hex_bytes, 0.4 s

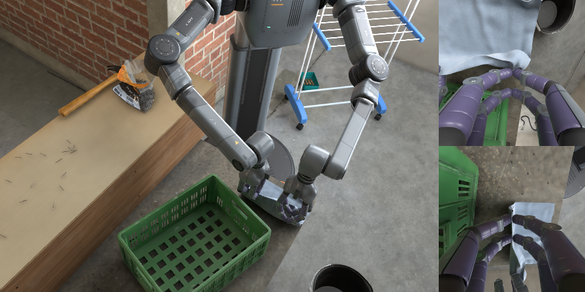R 203 1262 875, 4 100 6, 54 -7 84, 0, tips 22 -9 175, 22 10 174, -22 10 175, -22 -9 175. L 334 1261 772, -12 98 -19, 84 0 -54, 0, tips 22 10 175, 22 -9 175, -22 -7 174, -22 7 174. Camera 1354, 5 76 65, 100 -7 0

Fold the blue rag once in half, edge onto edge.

808A288DE5F7812802FFF800800800800800800800800800800800800A0E7FE84B80593C800FFF800800800800800800800800800800800800
